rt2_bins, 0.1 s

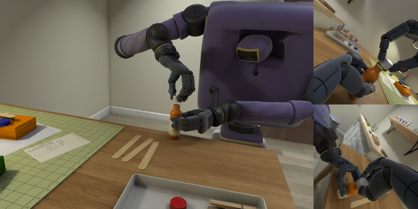R 483 -226 132, 21 1 -98, 54 83 13, 17, tips 16 20 105, 26 53 106, 7 53 106. L 492 -225 60, 25 -96 -13, -97 -25 0, 26, tips 17 -15 106, 26 -57 107, 7 -57 107. Camera 1124 -100 309, -91 -27 -30, -30 95 5

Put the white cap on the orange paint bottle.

0 128 128 128 128 128 128 249 128 128 128 128 128 128 128 128 128 128 128 128 128 128 128 220 128 128 128 128 128 128 128 128 128
